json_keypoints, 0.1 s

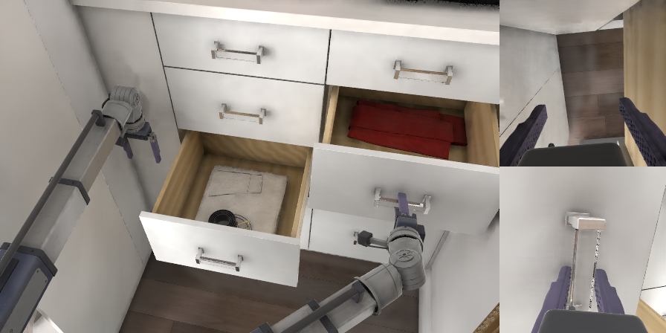R 655 -564 813, 93 1 -38, -38 0 -93, 25. L 794 170 666, 0 0 -100, 0 -100 0, 80. Camera -39 -404 1735, 62 18 -77, 23 -97 -4
{"right": {"points": [544.3, -564.7, 858.8, 663.9, -564.0, 834.4, 646.8, -564.0, 792.5]}, "left": {"points": [793.9, 169.4, 785.6, 793.6, 119.5, 665.5, 793.6, 219.5, 665.6]}}

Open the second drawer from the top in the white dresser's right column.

{"right": {"points": [495.0, -564.6, 859.5, 609.8, -564.7, 823.1, 602.2, -564.7, 804.6]}, "left": {"points": [793.5, 169.5, 786.0, 793.4, 119.5, 665.9, 793.4, 219.5, 666.0]}}
